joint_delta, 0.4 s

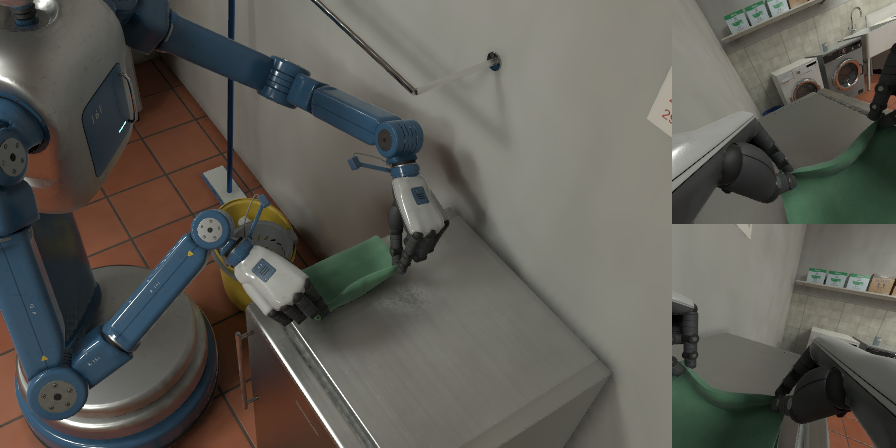R joints 14 27 -35 132 -23 -91 81, 678 -188 918, 55 11 -83, 68 -63 37, 0, tips 21 54 178, 24 75 179, 9 64 89, -14 61 80, -31 59 72. L joints 52 22 -47 84 68 -61 -3, 825 -26 914, -5 -30 -95, -67 71 -19, 0, tips 21 -53 178, 24 -75 179, 9 -64 89, -14 -61 79, -31 -59 72. Torso joints 364. Camera 846 -1044 2176, -11 65 -75, 98 22 4

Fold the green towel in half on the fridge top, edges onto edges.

R507509560457610521497501t503534487i505469487m500499500r499500500l501499501 L546439470387501465484500t503468487i505532486m500500500r499500500l501500500
